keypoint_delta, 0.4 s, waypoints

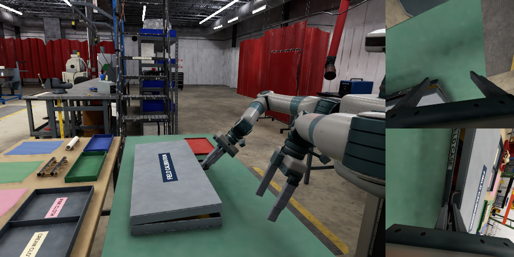R 68 463 1135, -69 71 -13, -70 -70 -15, 12. L 227 397 685, -37 93 0, -2 -1 -100, 128. Base. Camera 537, 0 24 97, 100 -2 0

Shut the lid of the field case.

R503511502497497499503503501 L500500500500500505500500496 B500499500
